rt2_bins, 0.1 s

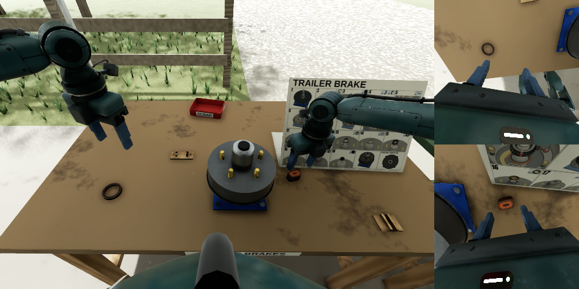R 500 -257 876, 0 0 -100, 26 -97 0, 58. L 450 246 1027, 0 -1 -100, -37 -93 0, 70. Base. Head 0 44. Camera 111 0 1337, 72 0 -70, 0 -100 0

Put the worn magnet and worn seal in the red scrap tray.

0 128 128 128 128 128 128 121 128 146 128 129 128 134 93 128 128 128 128 128
